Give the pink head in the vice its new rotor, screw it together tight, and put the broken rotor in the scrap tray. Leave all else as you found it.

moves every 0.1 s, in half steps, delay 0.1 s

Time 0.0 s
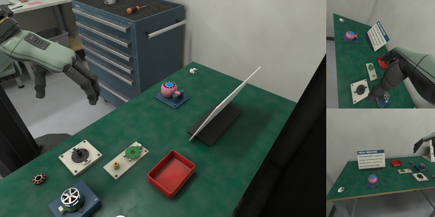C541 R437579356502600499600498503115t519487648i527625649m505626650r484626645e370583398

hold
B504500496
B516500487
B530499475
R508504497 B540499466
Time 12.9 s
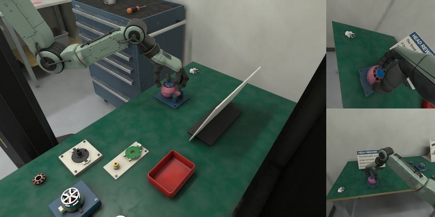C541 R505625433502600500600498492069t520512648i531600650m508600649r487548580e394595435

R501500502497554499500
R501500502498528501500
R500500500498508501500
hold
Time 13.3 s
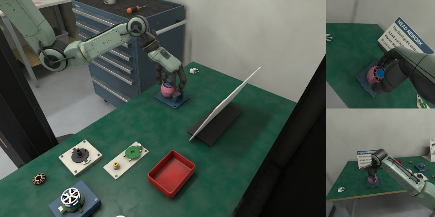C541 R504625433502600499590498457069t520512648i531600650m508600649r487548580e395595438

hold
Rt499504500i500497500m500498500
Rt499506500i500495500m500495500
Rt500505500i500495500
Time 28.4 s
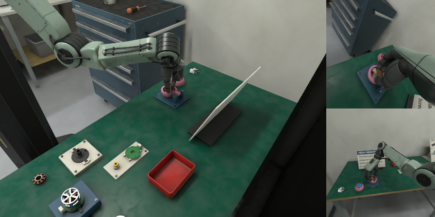C541 R507627432502600502527498596025t519534648i530578650m508578650r487549580e420582423

hold
R510498515
R522498529
R523500526
R516500521t500503500
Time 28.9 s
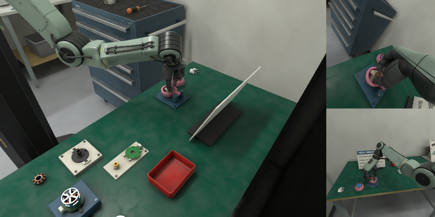C541 R510627435501600502527498596027t519532649i530577650m508578650r487549580e422581424

R507500521t500506499
R498500522t502507499
R490500519
R482500514t504505499
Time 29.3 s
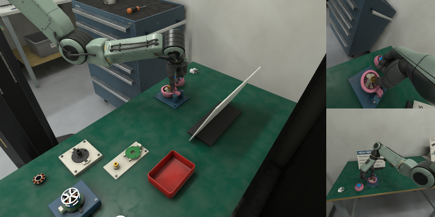C541 R512627439501600502527498596025t516533649i530577650m508578650r487549580e423580425

R479500507t505502500
R477500499
R479502490t504497501
R485502483t502496501
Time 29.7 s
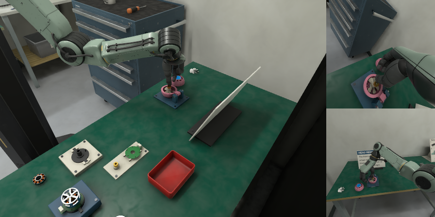C541 R508626441502600502527498596019t520540647i530577650m508578650r487549580e420583427

R493500479t500494501
R502500478t499493502
R510500479t497492502
R517500485t495493501
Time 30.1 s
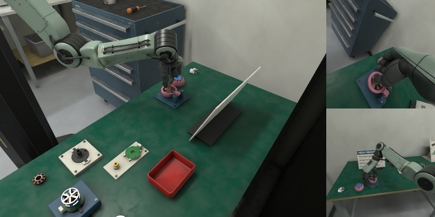C541 R506627438501600502528498596020t524538648i530577650m508578650r487549580e418583425

R523498492t493496500
R523498501t493499500
R521500509t494503499
R515500515t497505499
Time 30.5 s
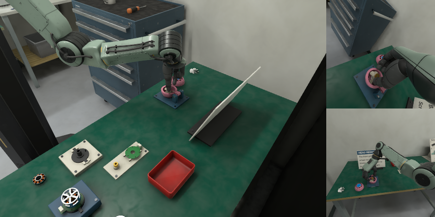C541 R510627436501600502528498596030t520528650i530577650m508578650r487549580e422581424

R506500520t499506499
R499498521t501506499
R491498518t503506499
R482500514t504504500
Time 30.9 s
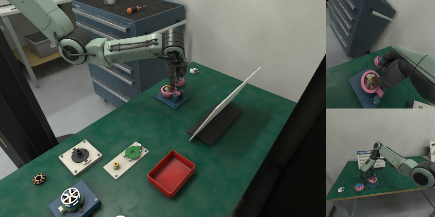C541 R512627440501600502527498596026t515533649i530577650m508578650r487549580e423580425

R479502507t505502500
R478502498t506499501
R481500490t506496501
R485502483t504494502
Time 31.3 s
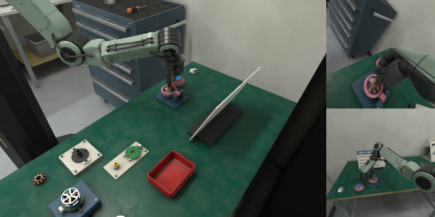C541 R508626442502600502527498596018t518540647i530577650m508578650r487549580e420583427

R493500479t502493502
R501500477t499493501
R511500478t497493501
R518500482t496494501
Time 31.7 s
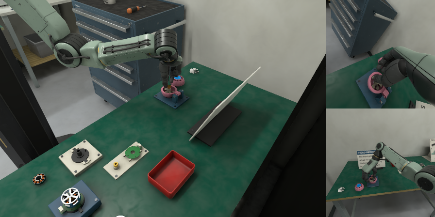C541 R506626438501600502527498596022t524537649i530577650m508578650r487549580e418583425

R522498491t494496500
R522498500t493500499
R521498509t494503499
R515500515t497505499
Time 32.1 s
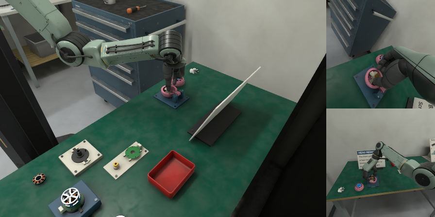C541 R510626436501600502528498596030t520528650i530577650m508578650r487549580e422581424

R505500518t499506499
R497500520t501506499
R491500518t503505500
R485500515t505504500
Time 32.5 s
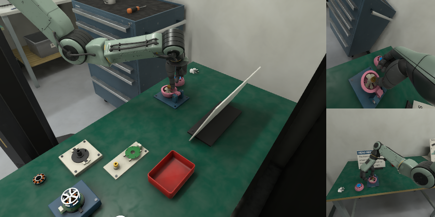C541 R512626439501600502527498596026t515532649i530577650m508578650r487549580e423580425

R479500507t506503500
R477502499
R478502489t506497501
R484502481t504495501
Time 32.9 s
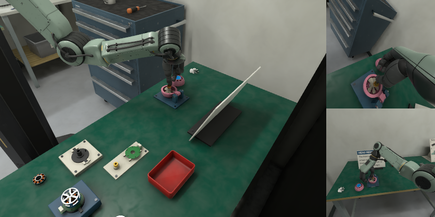C541 R508626442502600502527498596018t518540647i530577650m508578650r487549580e420582427

R493502479t502493502
R501502477t500492502
R510500479t497491502
R516500483t495492501
